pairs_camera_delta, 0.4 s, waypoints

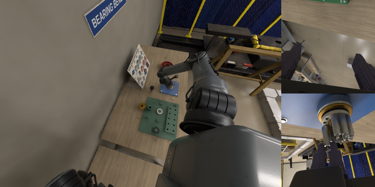R 339 -101 980, 63 7 77, -45 -78 44, 10. L -114 454 346, 33 86 38, 52 -51 69, 94. Base. Head -66 60. Camera 1765, 0 -50 -87

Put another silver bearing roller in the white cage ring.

R: position x=+1 y=+3 z=+10 grip=-10 | base forward=+0 left=+0 turn_left=+0.0 | head pan=+0.1 tilt=+0.0
